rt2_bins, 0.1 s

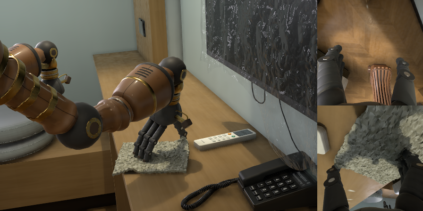R 676 -226 18, 4 22 -97, -97 24 2, 126, tips 0 -83 141, 23 82 142, 0 81 142, -23 81 143. L 699 238 27, 0 0 -100, 0 -100 0, 126, tips 0 76 145, 23 -74 147, 0 -74 147, -23 -74 147. Camera -263 -888 516, 77 55 -31, 56 -83 -7

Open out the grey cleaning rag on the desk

0 128 128 134 128 128 128 0 128 128 128 128 128 128 128 128 128 128 128 128 128 128 128 128 128 128 0 128 128 128 128 128 128 128 128 128 128 128 128
